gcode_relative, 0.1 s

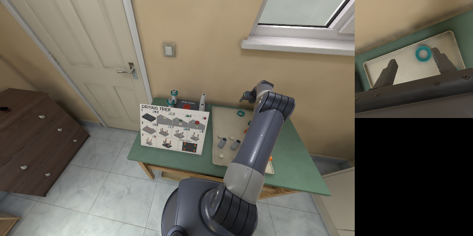R 763 -240 155, 46 -3 -89, -8 -100 -1, 72. Base. Head 10 51. Camera 17 165 769, 63 11 -77, 17 -99 0

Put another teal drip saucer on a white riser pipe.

G91 G1 X1.0 Y-4.3 Z-22.2
